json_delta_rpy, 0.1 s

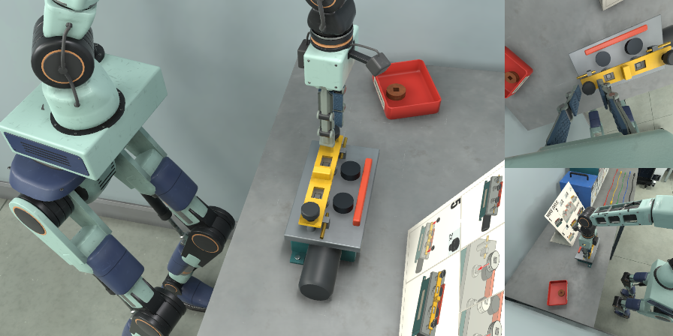R 509 88 135, 0 0 -100, 7 -100 0, 40. Camera 772 -605 862, -36 57 -74, 89 44 -10

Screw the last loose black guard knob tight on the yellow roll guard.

{"arm": {"rotation": {"roll": 0.0, "pitch": 0.0, "yaw": 10.5}}}
